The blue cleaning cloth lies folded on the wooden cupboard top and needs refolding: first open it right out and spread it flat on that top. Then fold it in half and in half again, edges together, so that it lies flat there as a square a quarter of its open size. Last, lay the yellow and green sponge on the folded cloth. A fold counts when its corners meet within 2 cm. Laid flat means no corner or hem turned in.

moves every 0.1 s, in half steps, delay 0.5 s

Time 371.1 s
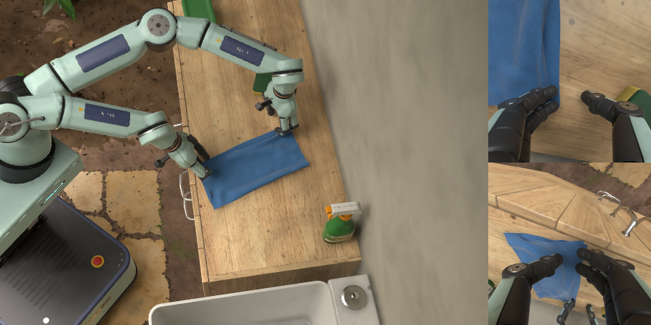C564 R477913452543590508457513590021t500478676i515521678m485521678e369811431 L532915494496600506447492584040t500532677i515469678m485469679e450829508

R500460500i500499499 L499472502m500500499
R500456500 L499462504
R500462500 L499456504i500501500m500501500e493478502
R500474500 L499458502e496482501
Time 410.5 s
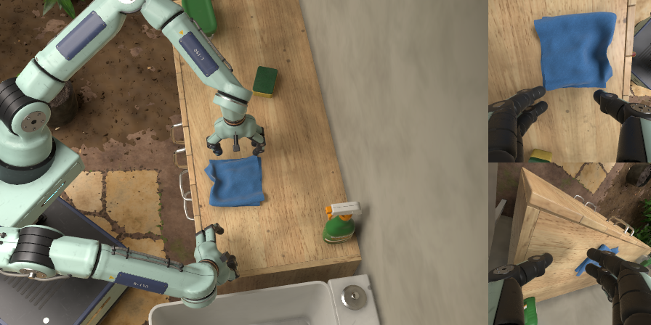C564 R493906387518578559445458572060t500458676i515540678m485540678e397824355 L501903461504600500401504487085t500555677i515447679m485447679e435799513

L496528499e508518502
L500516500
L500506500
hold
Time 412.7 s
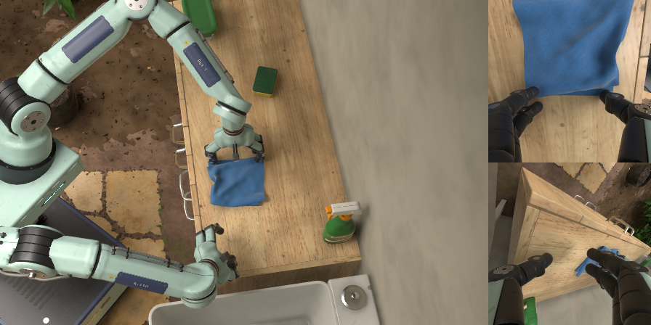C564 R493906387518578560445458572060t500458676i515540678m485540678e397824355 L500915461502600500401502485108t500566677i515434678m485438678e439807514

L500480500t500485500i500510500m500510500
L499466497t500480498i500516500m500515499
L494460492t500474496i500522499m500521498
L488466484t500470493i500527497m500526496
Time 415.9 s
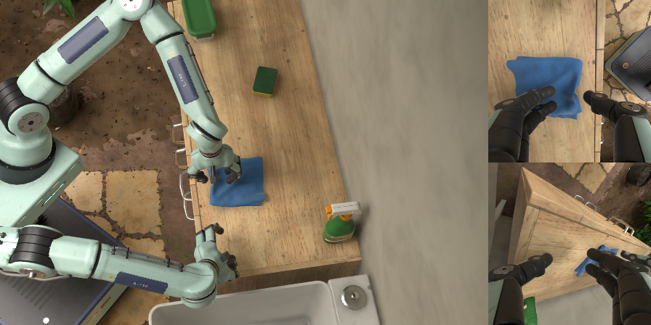C564 R493906387518578559445458572060t500458676i515540678m485540678e397824355 L487905439505600501401505484048t500536677i515465678m485466678e440798506

L500534500
L498528499
L498522499
L500514500
hold
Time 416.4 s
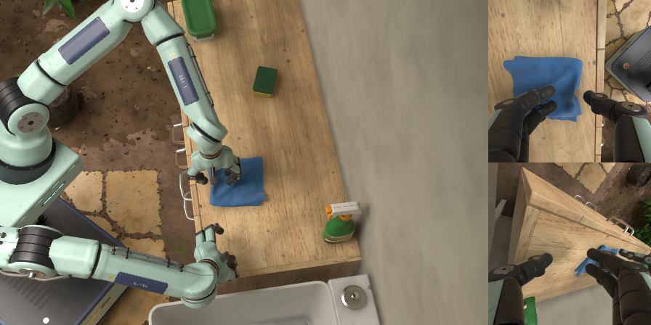C564 R493906387518578559445458572060t500458676i515540678m485540678e397824355 L487909439505600501402505483048t500536677i515465678m485466678e441801506

hold
hold
L502502501t500499500
L506502502501502498500t500494499i500504500m500504500
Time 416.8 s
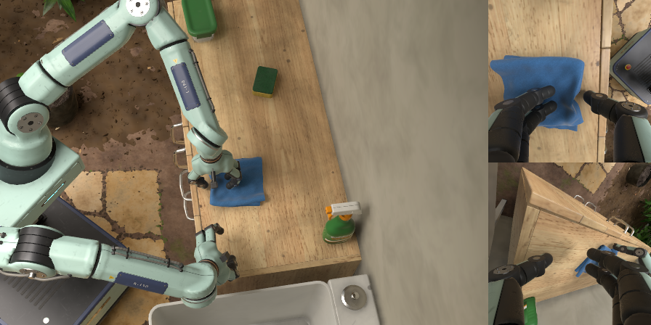C564 R493906387518578559445458572060t500458676i515540678m485540678e397824355 L487915439505600501402505483048t500536677i515465678m485466678e443804506

L508502502t500498500i500501500m500501500
L506502502t500496500i500503500m500504500
L506502502501500498500t500496500i500504500m500504500
L506502502t500495500m500504500
L506500500t500495500i500504500m500504500
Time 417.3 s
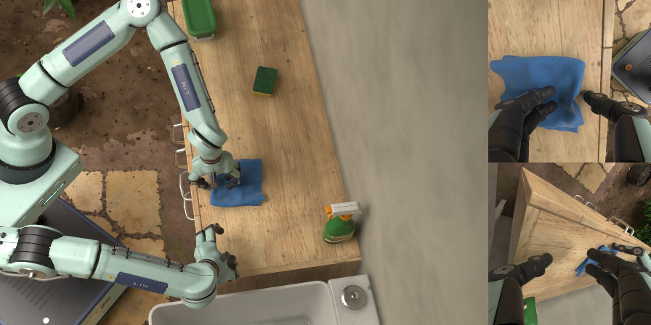C564 R493906387518578560445458572060t500458676i515540678m485540678e397824355 L487915439506600501402506483045t500534677i515467678m485467678e443804506

L506500500501500498500t500495500i500504500m500504500
L506500502t500495500i500504500m500504500
L504500501501500496500t500495500i500504500m500504500e501506504
L506500502t500495500i500504500m500504500e501506504
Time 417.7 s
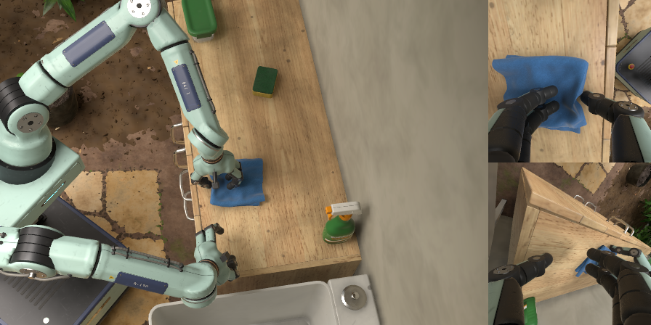C564 R493906387518578560445458572060t500458676i515540678m485540678e397824355 L489915440507600501402507484035t500529676i515471678m485471678e443804506

L506500502501500496500t500495500i500504500m500504500
L506500500501500496500t500495500i500504500m500504500
L504500499500500494500t500495500i500504500m500504500
L506500500500500494500t500495500m500504500
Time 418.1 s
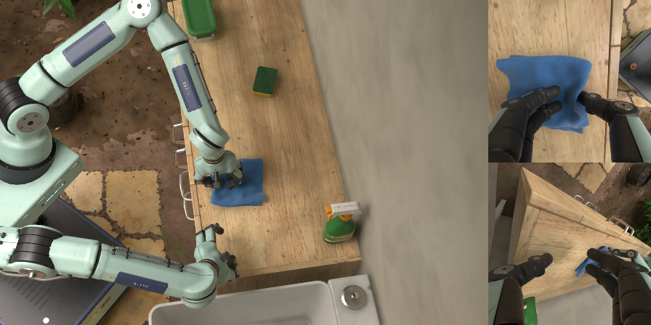C564 R493906387518578560445458572060t500458676i515540678m485540678e397824355 L490915440509600501402509484024t500523676i515476678m485476678e443804506

L506500502502500494500t500496500i500504500m500504500
L504500501501500496500t500495500m500504500
L504500501t500495500i500504500m500504500
Lt500495500i500504500m500504500
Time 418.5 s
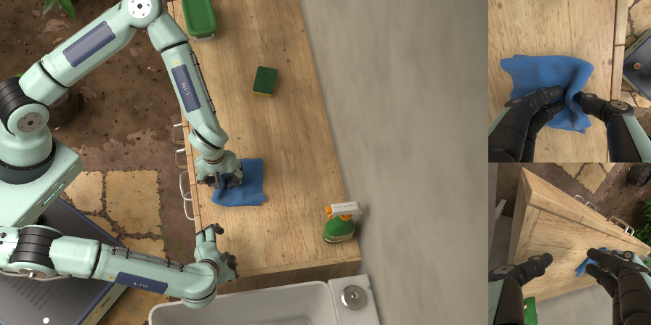C564 R493906387518578560445458572060t500458676i515540678m485540678e397824355 L491915440512599502402512484014t500517676i515481678m485481678e443804506

Lt500495500m500504500
Lt500495500i500504500m500504500
Lt500494499i500505500m500505500
Lt500498499m500506500
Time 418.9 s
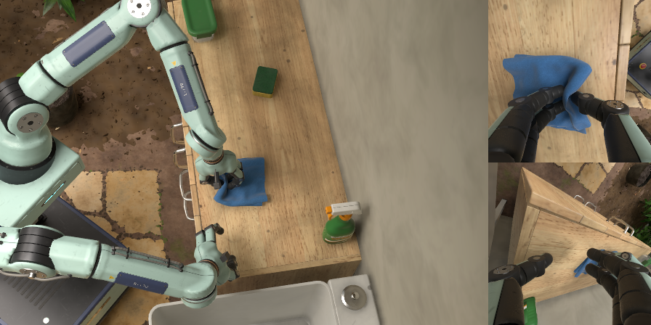C564 R493906387518578560445458572060t500458676i515540678m485540678e397824355 L492915440515599502402515484004t500512677i515485678m485485678e443804506

Li500507499m500507499
Li500502499m500508499
L501500498t500494497i500504498m500505498
L499498496500498500500t500482492i500513495m500513494
L501496496t500484492i500512495m500511494
L504496499t500493496i500506497m500505497
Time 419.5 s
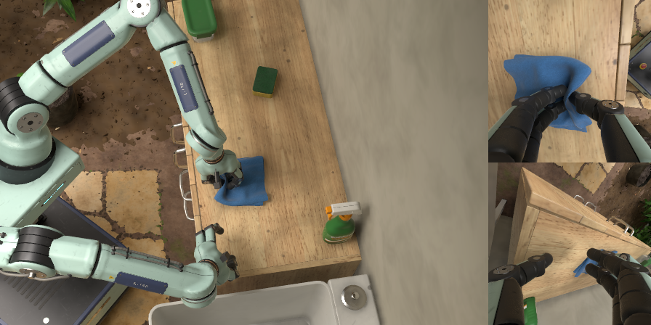C564 R493906387518578560445458572060t500458676i515540678m485540678e397824355 L493915440515599502402515484000t500511678i515488679m485490679e443804506

L506498500t500500499i500502499m500500499
L506500500499500502500t500506500i500497500m500495500
L506500500499500504500t500503500i500499500m500498500
L508498502500500506500t500506500i500496500m500495500
L508498502500500506500t500502500i500499500m500498500
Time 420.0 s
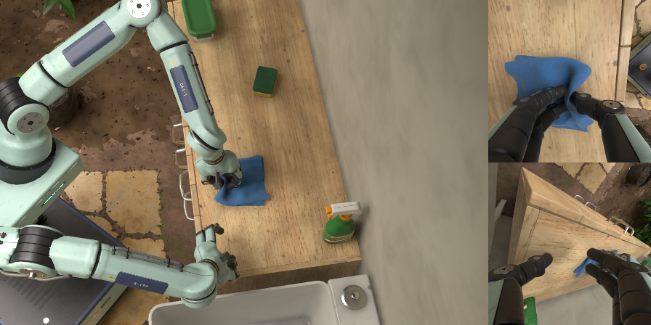C564 R493906387518578560445458572060t500458676i515540678m485540678e397824355 L493914440515599502403515483000t500510677i515488678m485490679e443803506

L508500500499500504500t500504500i500496500m500495500
L506500500499500504500t500501500i500498500m500498500
L506500500t500504500i500495500m500495500
L506500500499500504500t500507500i500493500m500493500
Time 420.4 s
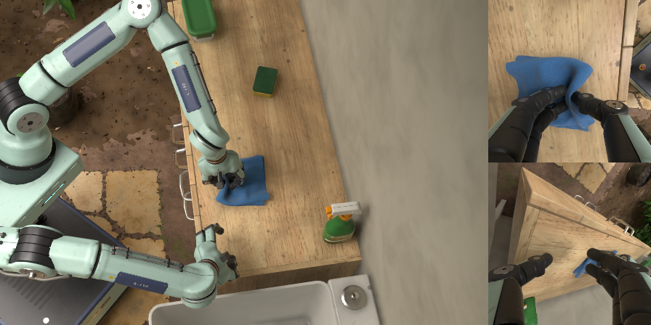C564 R493906387518578559445458572060t500458676i515540678m485540678e397824355 L494914440513599502402513483004t500514677i515487678m485487678e443804505

L504502501500500508500t500508500i500492500m500492500
L502504501499500510500
L500506500499500510500
L502504501498500506500i500499500m500499500
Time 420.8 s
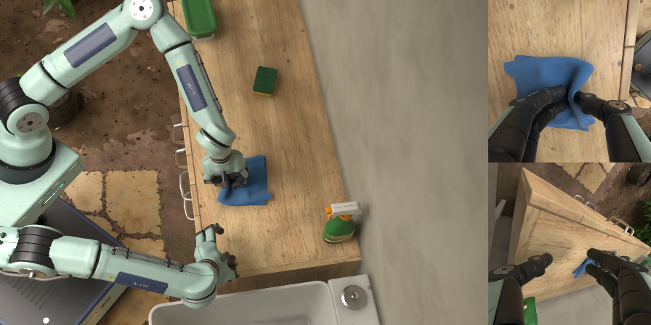C564 R493906387518578559445458572060t500458676i515540678m485540678e397824355 L496914440509600501402510483011t500518677i515484678m485484678e444805505

hold
L500502500m500499500
hold
Li500499500
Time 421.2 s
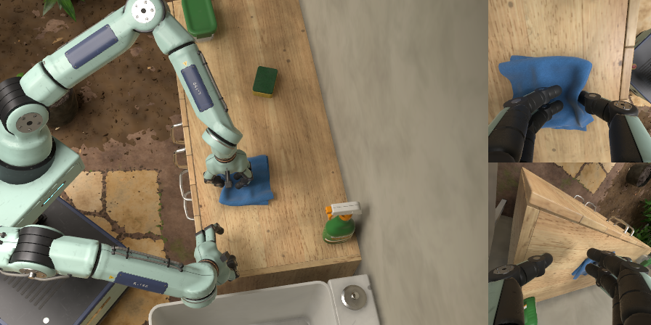C564 R493906387518578559445458572060t500458676i515540678m485540678e397824355 L496915440504600501402504483027t500526677i515476678m485476678e446807504

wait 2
L498496499
L496490499i500498501m500498501
L494484498501502498500i500499501
L492482500501502496500t500501499i500498500
L494486500502500494500t500503500i500498500m500498500
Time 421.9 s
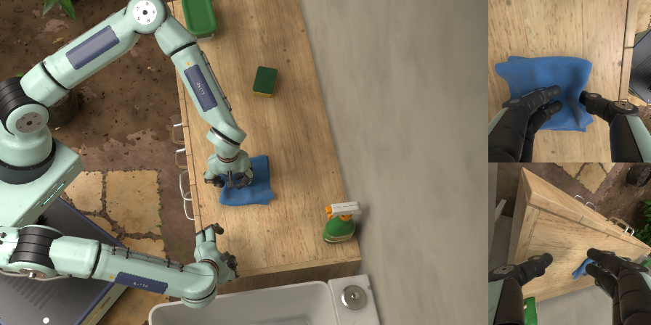C564 R493906387518578560445458572060t500458676i515540678m485540678e397824355 L496915440502600500401502483027t500526677i515476678m485476678e446808504

L498492499t500501500i500500499m500500499
L504496499t500503500i500497500m500497500
L506498500t500501500i500499500m500499500
L506500502499500502500t500504500i500495500m500495500
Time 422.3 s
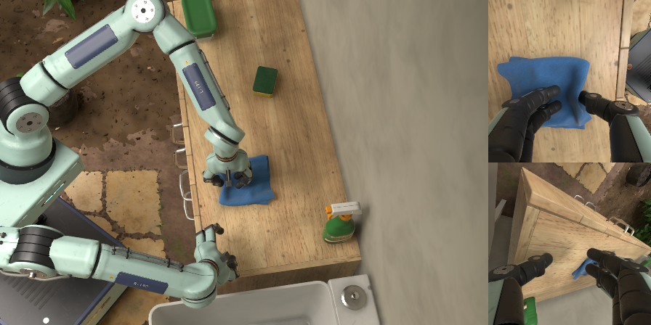C564 R493906387518578560445458572060t500458676i515540678m485540678e397824355 L495912440504600500401504484029t500526677i515474678m485474679e445805504

L506500502499500504500t500501500i500499500m500498500
L508502500499500504500t500504500i500496500m500496500
L506506500t500506500i500494500m500494500
L504510501501500503500
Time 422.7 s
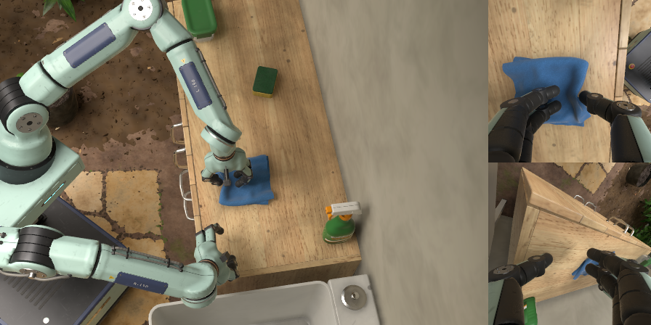C564 R493906387518578560445458572060t500458676i515540678m485540678e397824355 L496911440505600501401505484034t500529677i515472678m485473678e444804504

L500512500501500504500e506516502
L501514498
L500514500499500502500
L500510500
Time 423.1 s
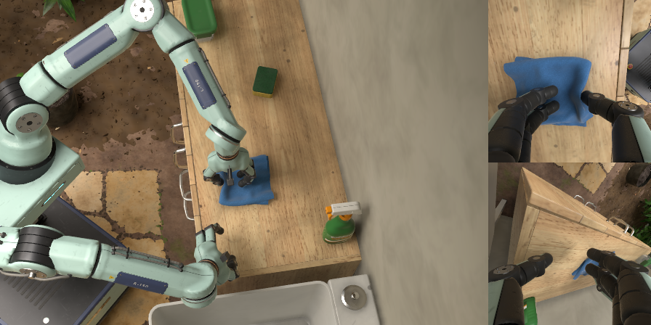C564 R493906387518578559445458572060t500458676i515540678m485540678e397824355 L497912440503600500401503484043t500534677i515468678m485468678e445805504

L500508500
hold
Li500498501
hold
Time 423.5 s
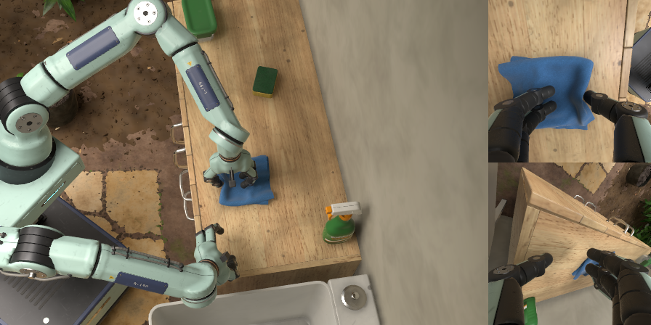C564 R493906387518578559445458572060t500458676i515540678m485540678e397824355 L497914440501600500401501484049t500537677i515465678m485465678e446808503

hold
L502506501499500502500t500499499i500499500m500500501
L506506500t500494499i500503500m500504500
L506506500t500498500i500500501m500501500
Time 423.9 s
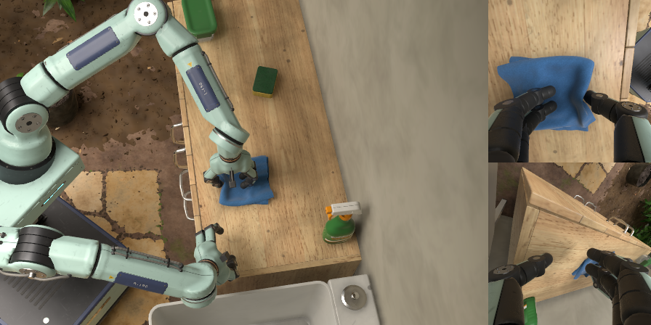C564 R493906387518578560445458572060t500458676i515540678m485540678e397824355 L497915440501600501401501484048t500537677i515466677m485465678e446808503

L506504500t500496500i500503501m500503500
L504504499t500496501i500503501m500504501
L506504500i500504500
L506504500t500495500i500504500m500504500
L506504502t500494499i500504500m500504500
L506504502t500494500i500503501m500504501
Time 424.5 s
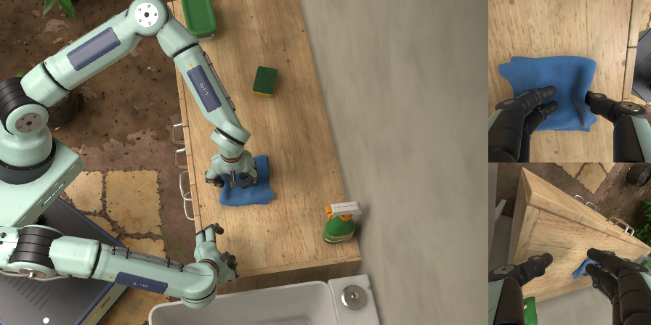C564 R493906387518578559445458572060t500458676i515540678m485540678e397824355 L499915441501600500401501483042t500533676i515468677m485469677e447809503

L506504500t500495500i500503501m500504501
L504504499t500495500i500503501m500504501
L506504502t500495499i500504500m500505500
L506504502t500495500i500505500m500505500
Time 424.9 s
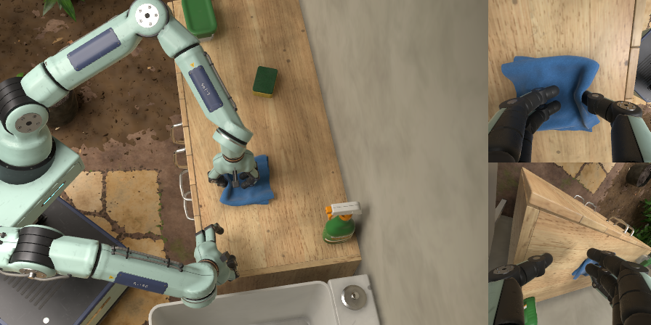C564 R493906387518578559445458572060t500458676i515540678m485540678e397824355 L500915441501600500401501483031t500528677i515474677m485474678e447809502

L506506502t500495500i500505500m500505500
L504504501500500500500t500495500i500504500m500505500
L504504501t500495500i500504500m500504500
L506504502t500495500i500504500m500504500
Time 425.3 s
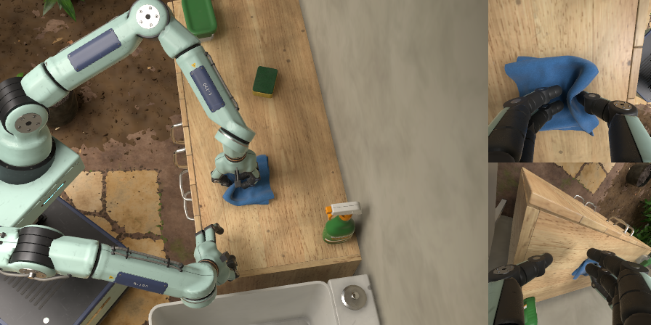C564 R493906387518578559445458572060t500458676i515540678m485540678e397824355 L501915441501600500401501484021t500522677i515478678m485479678e448810502

L506504502500500500500t500494499i500504500m500504500
Lt500498499i500504500m500504500
Li500504500m500505500
Li500505500m500505500
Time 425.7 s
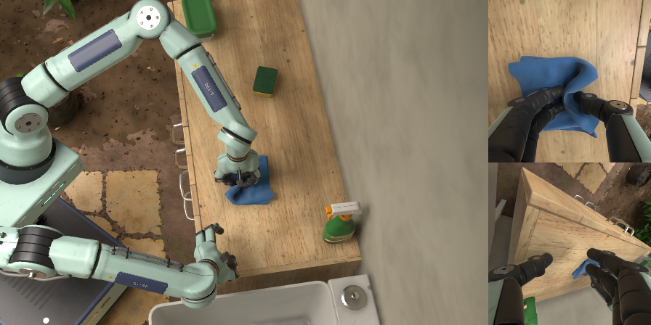C564 R493906387518578559445458572060t500458676i515540678m485540678e397824355 L503915441501600500401501484010t500517677i515484678m485485678e448810502

Li500505500m500505500
L498506499500500500500i500505500m500506500
L498506499t500498499i500506499m500506499
Lt500495498i500504498m500504498
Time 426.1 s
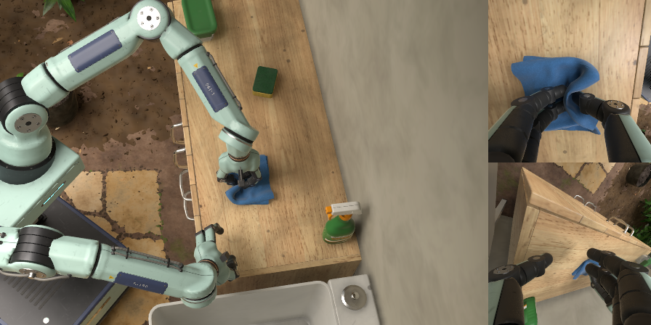C564 R493906387518578560445458572060t500458676i515540678m485540678e397824355 L504915441501600500401501484005t500516677i515489678m485490678e448810502

Lt500483493i500512494m500511494
Lt500473487i500519490m500518490
Lt500470484i500522489m500522489
hold
hold
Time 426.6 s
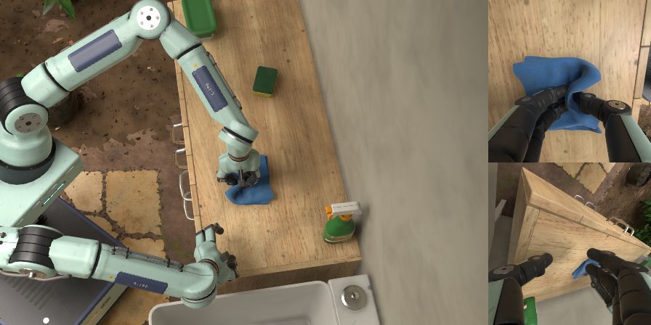C564 R493906387518578560445458572060t500458676i515540678m485540678e397824355 L504915441502600500401502484002t500517677i515491679m485493678e448810502

L500488500
L500468500
L496454499499500502500e489478503
L493448496e489476503
L493450496
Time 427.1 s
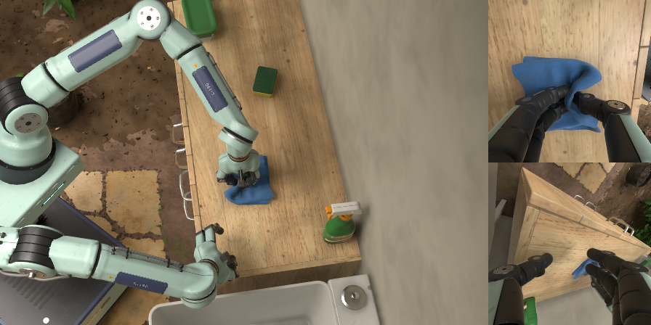C564 R493906387518578560445458572060t500458676i515540678m485540678e397824355 L503915441501600500401501484000t500514676i515493677m485494677e448810502

L495456494
L497474497
L499490497499500502500
hold
